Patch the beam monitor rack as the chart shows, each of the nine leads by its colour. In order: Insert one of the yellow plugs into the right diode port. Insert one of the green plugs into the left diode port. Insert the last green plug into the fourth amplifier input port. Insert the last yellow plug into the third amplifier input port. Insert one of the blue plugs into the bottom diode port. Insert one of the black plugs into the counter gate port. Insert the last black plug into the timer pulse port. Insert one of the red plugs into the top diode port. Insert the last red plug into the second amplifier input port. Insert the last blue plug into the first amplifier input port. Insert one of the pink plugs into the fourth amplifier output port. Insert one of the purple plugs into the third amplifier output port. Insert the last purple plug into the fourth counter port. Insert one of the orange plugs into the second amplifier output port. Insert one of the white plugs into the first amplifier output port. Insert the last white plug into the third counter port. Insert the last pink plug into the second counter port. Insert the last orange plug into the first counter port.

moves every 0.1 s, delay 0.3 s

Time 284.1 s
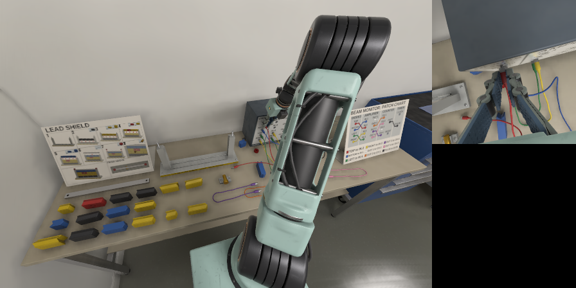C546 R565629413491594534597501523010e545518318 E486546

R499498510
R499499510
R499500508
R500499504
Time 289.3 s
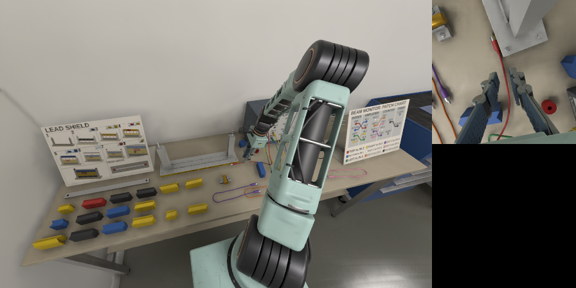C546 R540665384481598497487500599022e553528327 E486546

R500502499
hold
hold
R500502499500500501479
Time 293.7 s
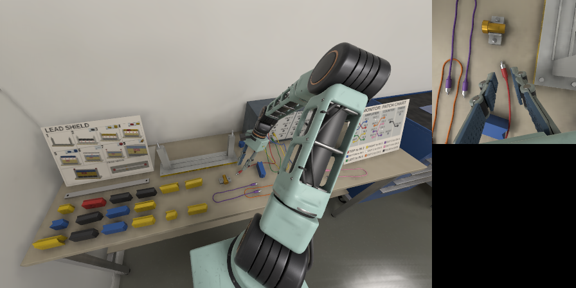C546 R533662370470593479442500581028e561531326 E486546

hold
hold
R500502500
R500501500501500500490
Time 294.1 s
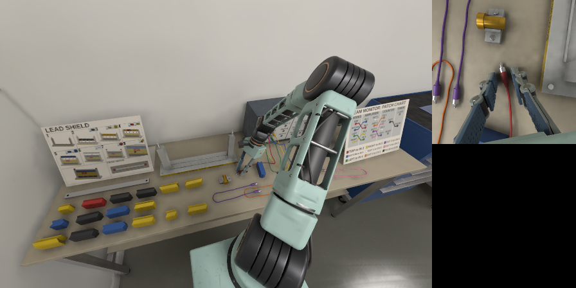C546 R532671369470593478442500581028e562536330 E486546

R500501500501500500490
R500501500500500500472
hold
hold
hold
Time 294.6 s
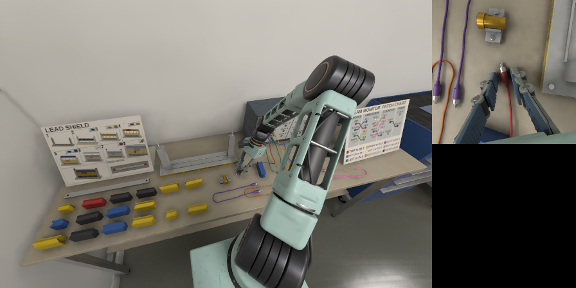C546 R532670368470593478442500581022e562536330 E486546

hold
hold
R500492500
R500482500
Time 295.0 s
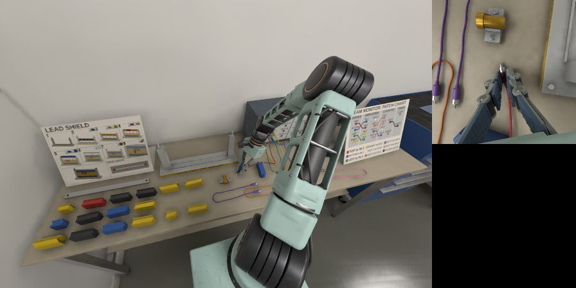C546 R532671369470593478442500581011e562536330 E486546

R500471500
R500462499
R501451499500501501500
R505445498500504501500
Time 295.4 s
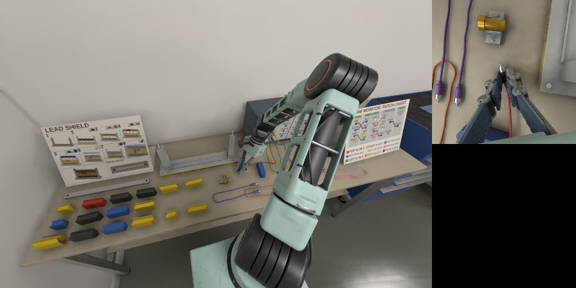C546 R532667369470593478442500581011e562534328 E486546

R516451495499512501500
R527459494499521501500
R535468493499527501500
R538474492499529500500
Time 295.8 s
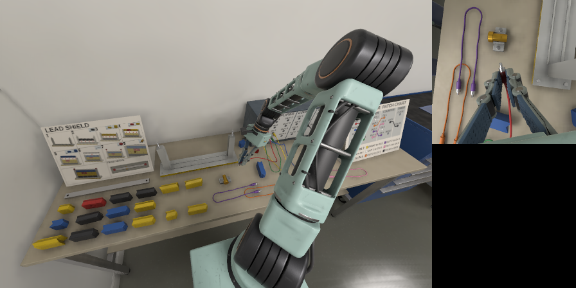C546 R533647368469593480444499583011e559522317 E486546

R538479492499530500500
R538482494500530500500
R537486498500530500500
R536488504500529501500
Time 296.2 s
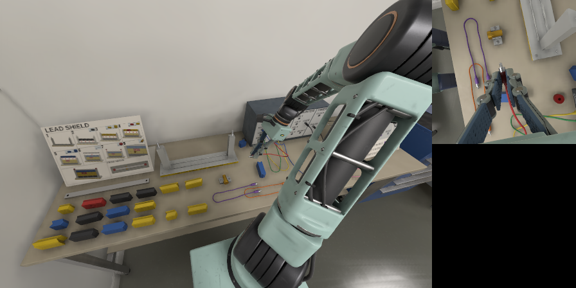C546 R549631365463593494484500599011e557511299 E486546

R534493515500529501500
R534496524499530500500
R530500529499529500500
R529502533500529499500
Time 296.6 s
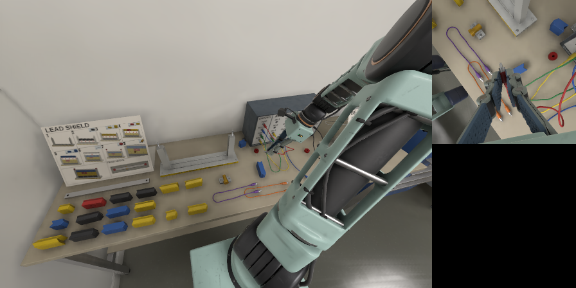C546 R562625365463593509522500597011e557509294 E486546

R529503535501530499500
R527506536501530500500
R522512537501530500500
R518519540501529499500
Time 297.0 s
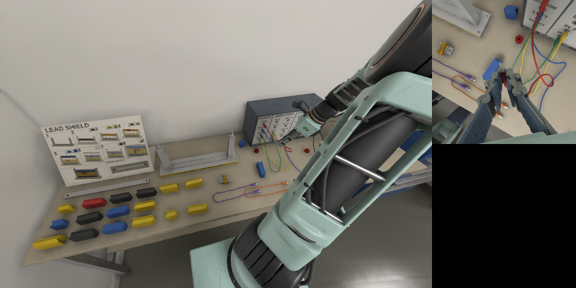C546 R576625377470593523562501578011e559511297 E486546

R512524543501527499500
R506526543500522499500
R501520535500513499500
R497512525501506499500
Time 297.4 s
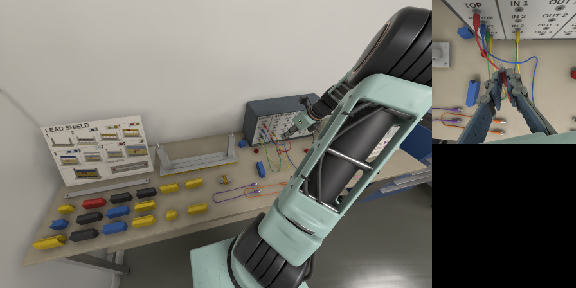C546 R586630393483593533590501544011e561516306 E486546

R497505513
hold
hold
hold
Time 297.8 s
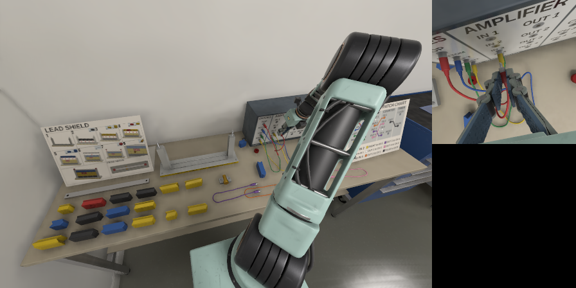C546 R587639408491593536597500523011e560524318 E486546

R498500505
R497500510499499500500
R497500512
R497500511499500500500
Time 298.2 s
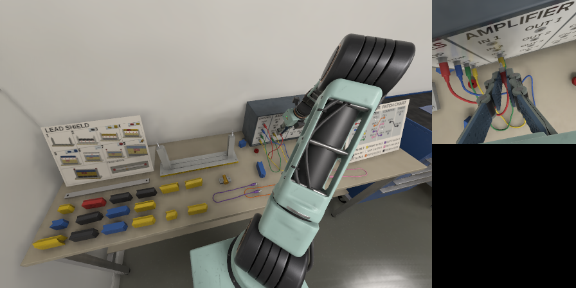C546 R586639410492593537597500522011e560524319 E486546

R498499509
R498499508
R498500508
R498500511
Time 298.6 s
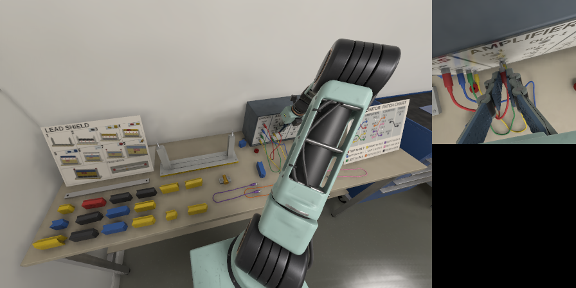C546 R585639415491593535597500523011e558527322 E486546

R498501512
R498503512
R498500512
R498497509
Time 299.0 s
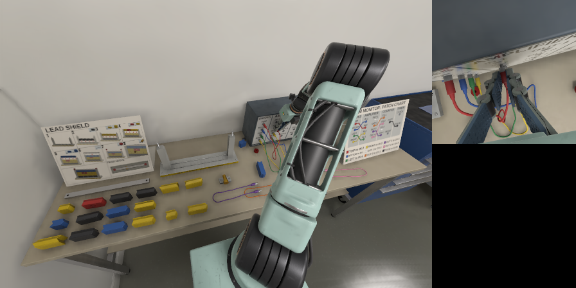C546 R585639417491594534597501523010e558528325 E486546

R498498510
R498500510
R499500508
R499500504
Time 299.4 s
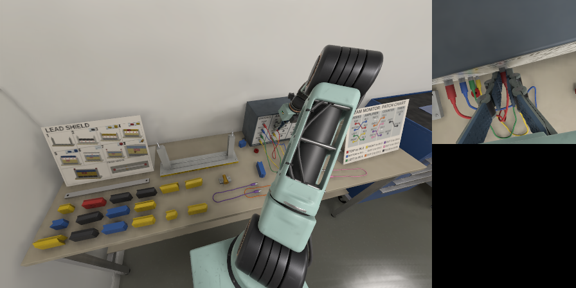C546 R584639418491594533597501523010e558529326 E486546

R500500501
R501500498
hold
hold
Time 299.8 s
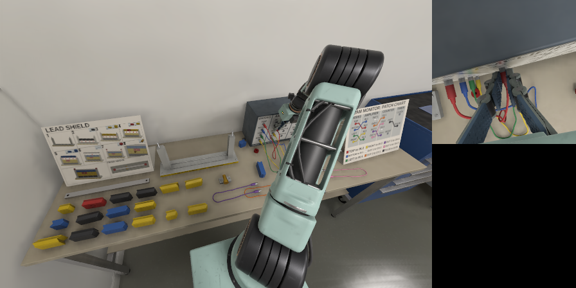C546 R584639418492593535597500523010e558528325 E486546

R500500498500500500514
hold
hold
hold
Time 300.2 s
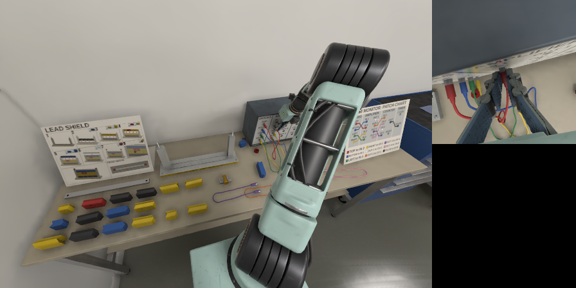C546 R584639417492593536597500523010e558528324 E486546

hold
hold
R501492496500500500503
R503485490
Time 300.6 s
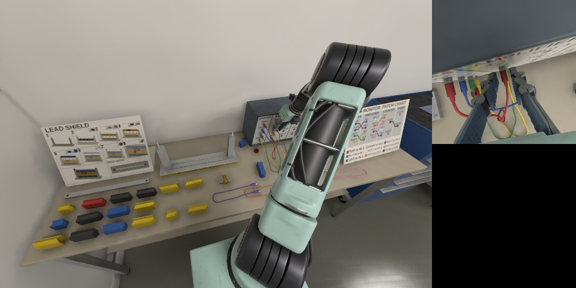C546 R584639417492593536597500523025e558528323 E486546

R506481477500503500500
R509482467500507500500
R510489465500517500500
R510497469499526501500
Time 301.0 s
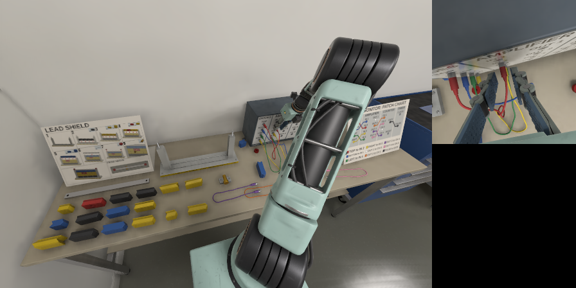C546 R586634412492593536598500521028e557523319 E486546

R509502476499530501500
R510504482499531500500
R509505484499531500500
R509505484500531500500
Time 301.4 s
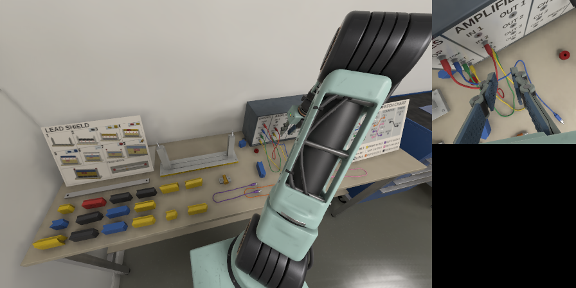C546 R590631399504593537599501487028e550515311 E486546

R509505484500531500500e470501512
R509505485499531500500
R508506487499531500500
R509506487499531500500
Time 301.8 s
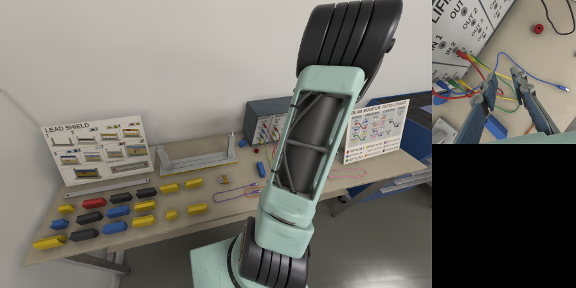C546 R595633392520593531583501444028e539514314 E486546

R509507487499532500500
R509507488500532500500
R509507488500531500500
R510506487499531500500
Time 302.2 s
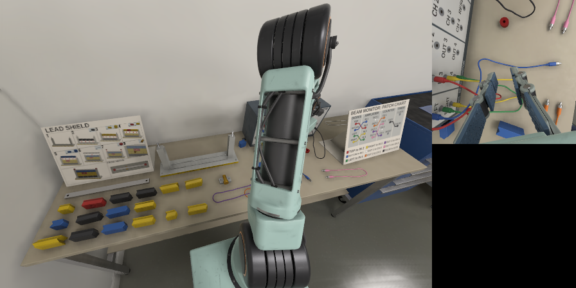C546 R599635386532593518548500412028e527518322 E486546

R510506488499531500500
R510506488500531500500
R511507487500531500500
R511507487499531500500
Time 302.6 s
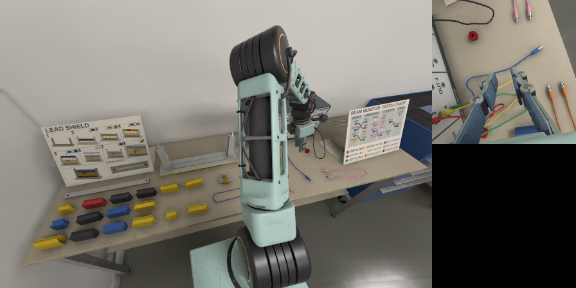C546 R603638381537593501504500400028e520527331 E486546

R511507488499531500500
R512507488500531500500
R512507487500531500500
R512507487500531500500
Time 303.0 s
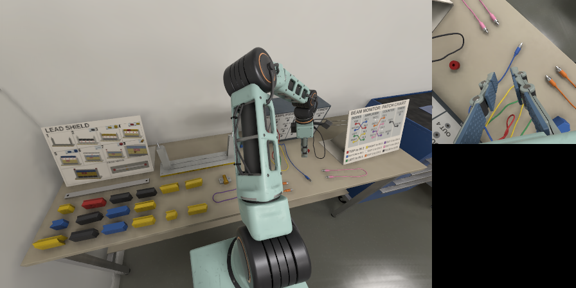C546 R608640375534593484458500409028e520538340 E486546

R511509487500530500500
R511511488500528500500
R508514491500521501500
R505516494500513501500
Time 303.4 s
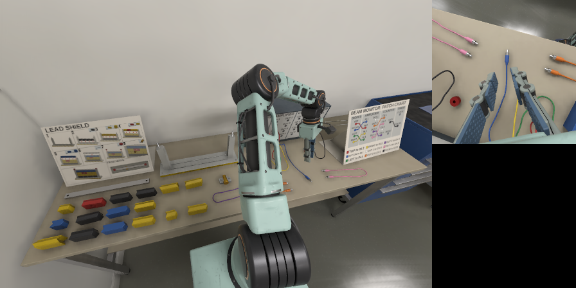C546 R613644369523593471421500438028e527548346 E486546

R502512497500506500500
hold
hold
hold
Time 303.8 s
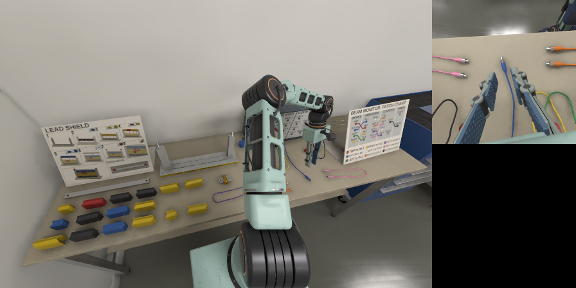C546 R615650367515593466409500458028e533554349 E486546

R503507496500499500500
R505516491500498500500
R506529489500498500500e502513505
R506538490500498500500
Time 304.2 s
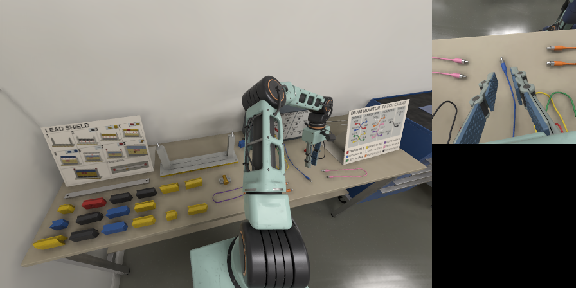C546 R616651366516593466410500457028e534555349 E486546

R505537492
R503531494
R502521496
R500512498
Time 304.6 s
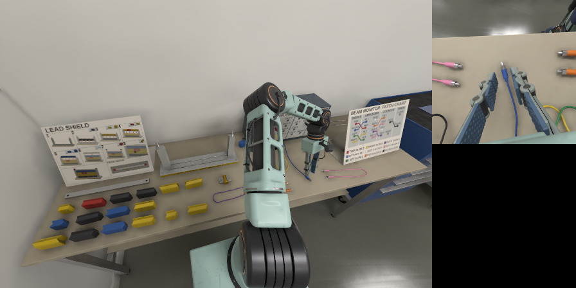C546 R618665362516593466411499455028e536561351 E486546

R500505500
hold
hold
R500500500
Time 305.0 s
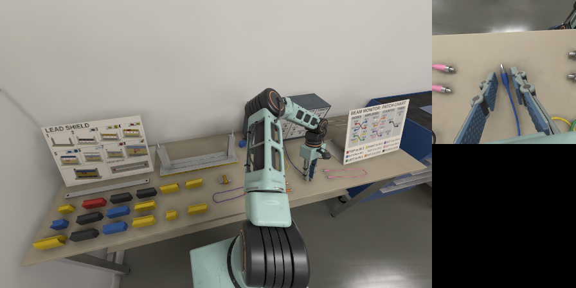C546 R619670361517593467411500455027e537564352 E486546

R500497500
R500496501
R498497501
R498501501
R499504501
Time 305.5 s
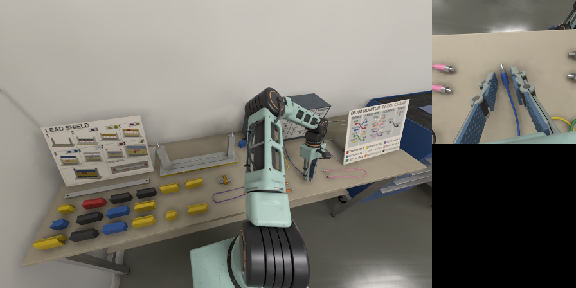C546 R619670361517593466411500455028e537564352 E486546

hold
R501501500
R500501500500499500472
hold
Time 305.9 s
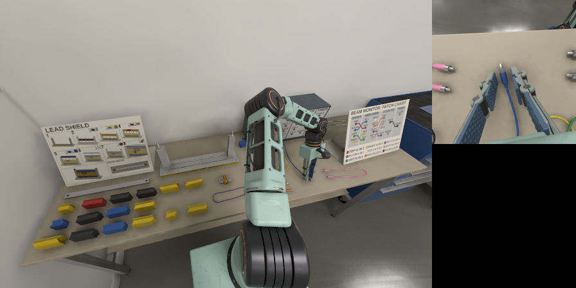C546 R618670361517593466411500455028e536564352 E486546

R500501500500500500500
hold
hold
hold
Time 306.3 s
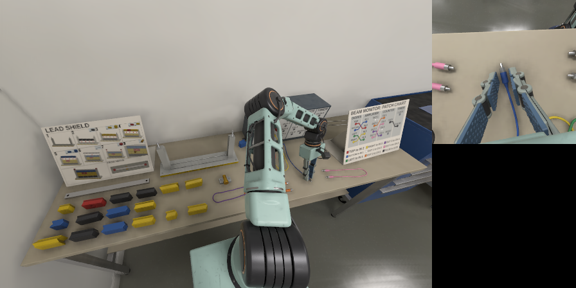C546 R618670361517593467411500454016e536564352 E486546

hold
hold
R500492500
R500482500
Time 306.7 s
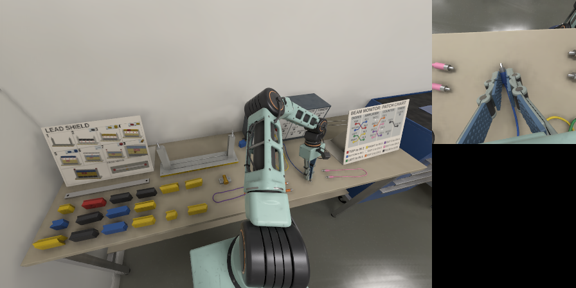C546 R618671361517593467411500454010e537564352 E486546

R498469502500496500500
R496462504500490500500
R492464508500482500500
R488473512499474500500
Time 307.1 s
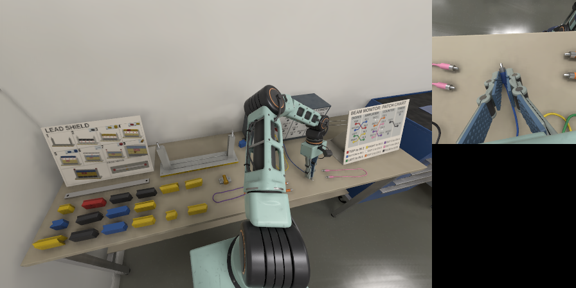C546 R618665361517593467411500454010e536562351 E486546

R487481514499470499500
R487486515500469499500
R488487514500469500500
R488487514500470500500
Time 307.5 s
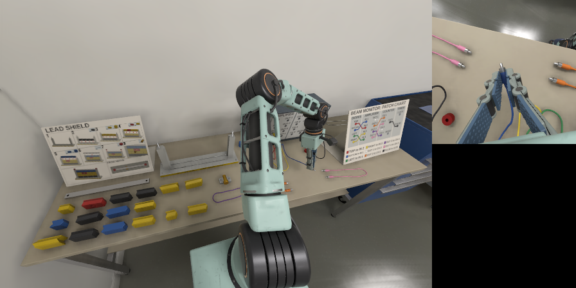C546 R614651366526593474430500429010e528549347 E486546

R488487514500470500500
R488488514500469500500
R489489513500470500500
R488489514501469500500
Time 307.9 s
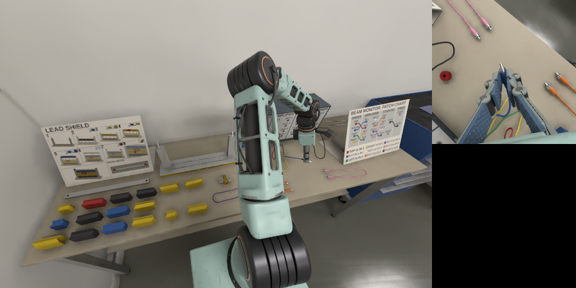C546 R609646372536593489470500405010e521537339 E486546

R489490514501469500500
R490490514500469500500
R490490514500469500500
R490489514500470500500
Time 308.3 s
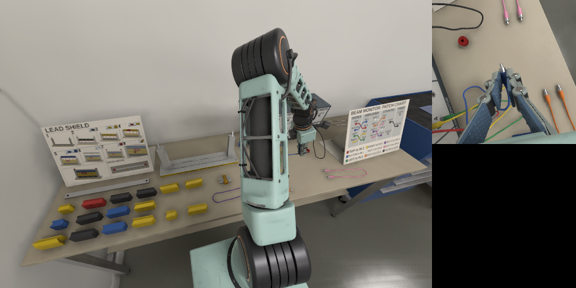C546 R603640378537593508522500402010e524523327 E486546

R490489514500469500500
R490489514500469500500
R490489515501469500500
R490489516501468501500
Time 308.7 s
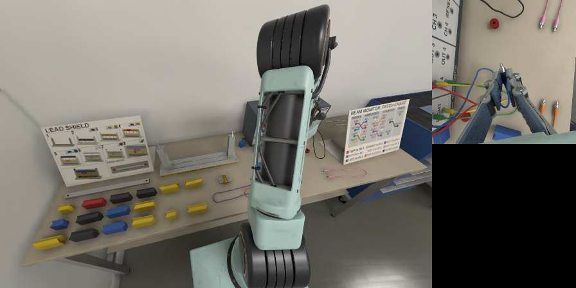C546 R599637384531593522559499419010e530517320 E486546

R490490517500469501500
R490490518500469500500
R490491518501469500500
R490492518501469500500
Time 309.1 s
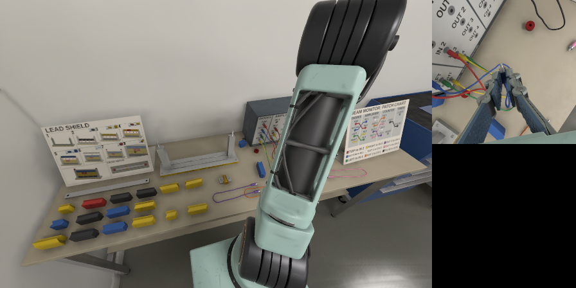C546 R595632391517593533589500454010e541513311 E486546

R490494523500470500500
R489496529500472500500
R490501529500481500500
R493504524501491500500
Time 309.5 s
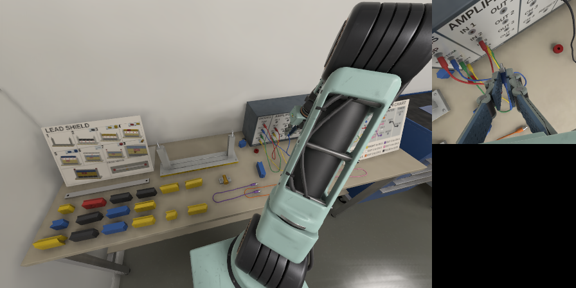C546 R589628400499593537600500504010e554515310 E486546

R495503514501497500500
R499501505
R500500500
hold
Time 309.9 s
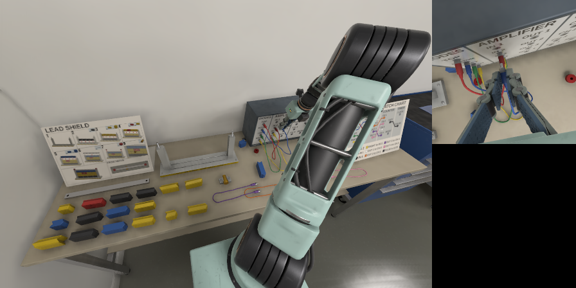C546 R586629409491593536597500522010e557520315 E486546

R500500501
R499500505499500500500
R498500509498499500500
R498500511
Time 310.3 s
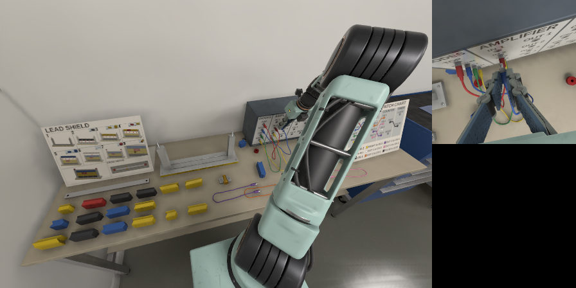C546 R586629410492593537597500522010e558521315 E486546

R498500511499500499500
R498499509
R497499508
R498499509
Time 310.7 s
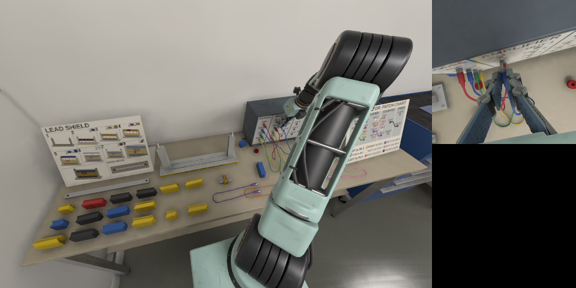C546 R585629414491593535597500523010e557523318 E486546

R498499511
R498501512
R498502512
R498499512
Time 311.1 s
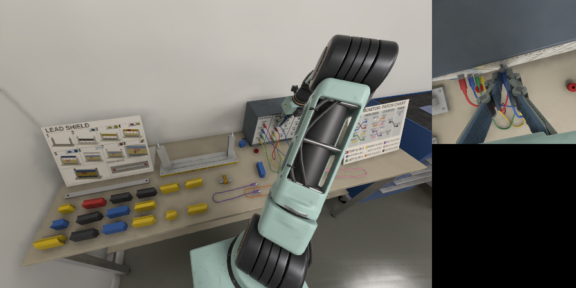C546 R584629417492594533597500523010e556525322 E486546

R498496509
R498498509
R498499510
R499500507
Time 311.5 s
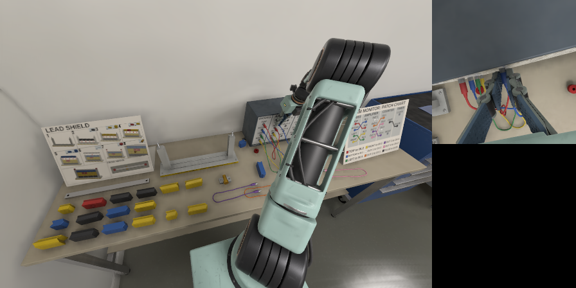C546 R584629419492594532597500523010e556526323 E486546

R500499504
R500499501
R501499498
R501499497
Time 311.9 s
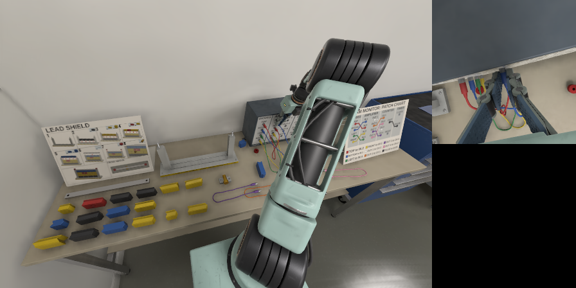C546 R584629419492594533597500523010e556526323 E486546

hold
hold
R501499498500500501514
hold
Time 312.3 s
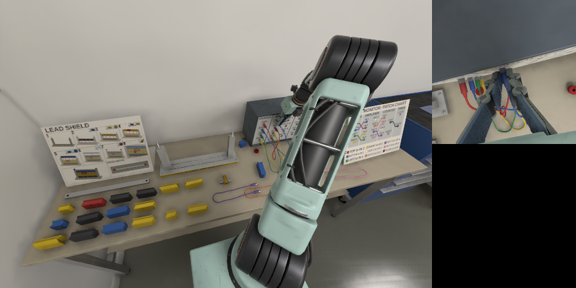C546 R584629418492594535597500523010e557525321 E486546

R501499498500500500500
hold
hold
hold
hold
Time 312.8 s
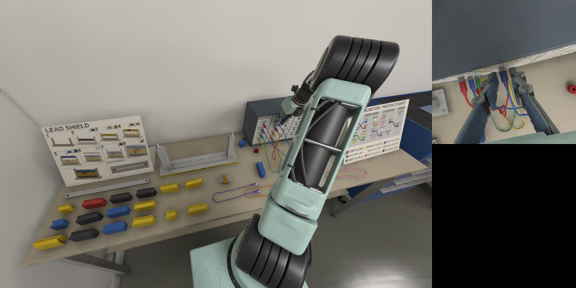C546 R585629417492593535597500523025e557525321 E486546

hold
R501493496500500500503
R502486490
R503481478500499500500e493485483
R502483467500497500500
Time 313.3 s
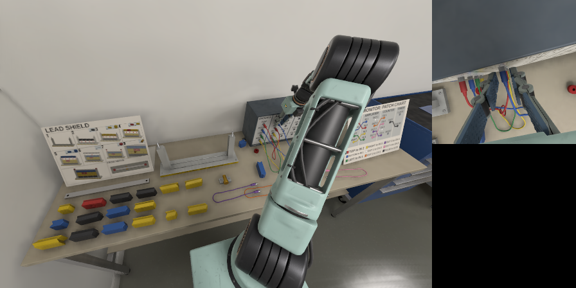C546 R585628417492594534597500523027e557524320 E486546

R494490456500488500500
R485500449500479500500
R478508448500474500500
R473513450500470500500
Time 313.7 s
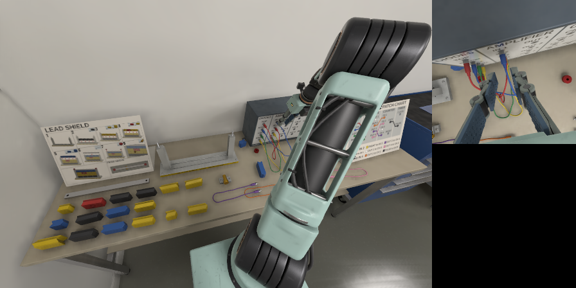C546 R586621406491593535596500527028e555518314 E486546

R470516456499469501500
R469518461499469501500
R468522467499469500500
R465526470499469500500
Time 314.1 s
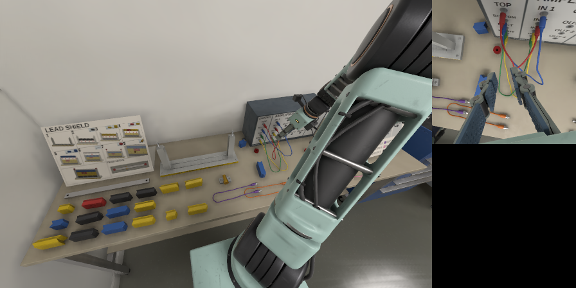C546 R574626382476593528574499567028e556510299 E486546

R464528474499470501500
R463529475499469501500
R463529475500470500500
R464526476500472500500
